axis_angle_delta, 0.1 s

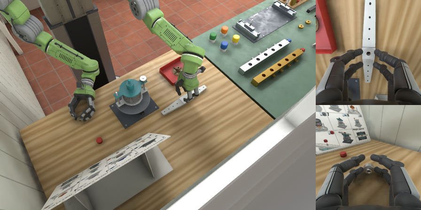R 432 -237 33, 75 -63 -17, -64 -77 1, 11, tips 19 -14 144, 18 13 144, -18 21 146, -18 -20 146. L 624 217 52, 0 0 -100, 100 0 0, 26, tips 18 21 147, 18 -21 147, -18 -21 147, -18 20 147. Base. Camera 1019 -218 901, -43 30 -85, 58 82 0

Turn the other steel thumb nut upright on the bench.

right position: 0.0 0.0 0.0; gripper: 4.4; thumb: 0.0 -1.5 0.2; index: 0.0 1.8 0.3; middle: 0.0 1.0 0.1; ring: 0.0 -1.1 0.1
left position: 0.0 0.0 0.0; thumb: 0.0 0.0 0.0; index: 0.0 0.0 0.0; middle: 0.0 0.0 0.0; ring: 0.0 0.0 0.0
